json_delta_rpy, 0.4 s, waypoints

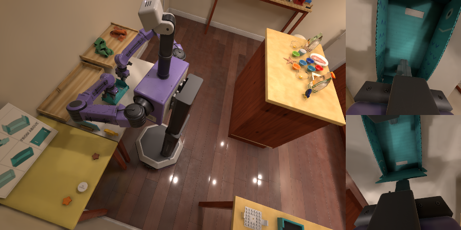R 437 -115 846, -1 14 -99, 100 5 0, 0. L 431 37 814, 1 0 -100, -100 -5 -1, 0. Base. Camera -180 543 1865, 11 -49 -86, -89 -43 13

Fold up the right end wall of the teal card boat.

{"right": {"position": {"x": 1.3, "y": 2.4, "z": 45.6}, "rotation": {"roll": -7.6, "pitch": -0.4, "yaw": 0.0}}, "left": {"position": {"x": -0.2, "y": 0.0, "z": -4.7}, "rotation": {"roll": -0.2, "pitch": 0.1, "yaw": -0.1}}}
